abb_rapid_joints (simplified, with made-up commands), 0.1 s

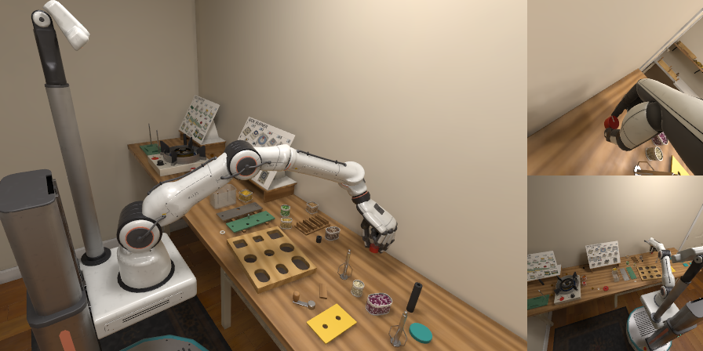R joints 16 52 56 -55 63 55, 803 -340 72, 0 0 -100, 33 -94 0, 13, tips 22 42 176, 22 90 178, 10 62 93, -14 58 82, -30 58 74. Torso joints 530. Base. Camera -85 -807 748, 55 73 -41, 81 -58 5
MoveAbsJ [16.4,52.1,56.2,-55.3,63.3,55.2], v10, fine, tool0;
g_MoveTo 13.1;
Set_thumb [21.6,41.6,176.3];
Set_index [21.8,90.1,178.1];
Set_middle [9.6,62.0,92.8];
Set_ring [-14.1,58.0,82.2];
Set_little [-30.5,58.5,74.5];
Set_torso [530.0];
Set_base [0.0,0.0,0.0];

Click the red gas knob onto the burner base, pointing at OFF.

MoveAbsJ [16.4,50.8,53.8,-54.9,67.1,51.2], v200, fine, tool0;
g_MoveTo 0.5;
Set_thumb [23.5,62.8,170.5];
Set_index [24.5,71.7,172.5];
Set_middle [9.6,62.1,90.1];
Set_ring [-14.5,58.7,80.7];
Set_little [-30.2,59.1,72.5];
Set_base [0.0,-0.1,0.0];
